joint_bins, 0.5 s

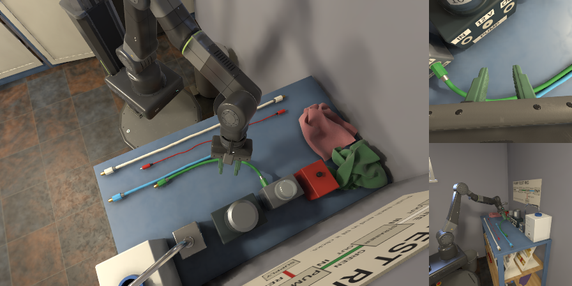R joints 1 35 74 -24 59 66, 647 -150 101, 23 -35 -91, -84 -55 -1, 36. Torso joints 281. Base. Camera 727 -316 785, -23 28 -93, 77 64 0

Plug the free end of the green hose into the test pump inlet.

149 118 145 119 143 182 83 128 128 128 128
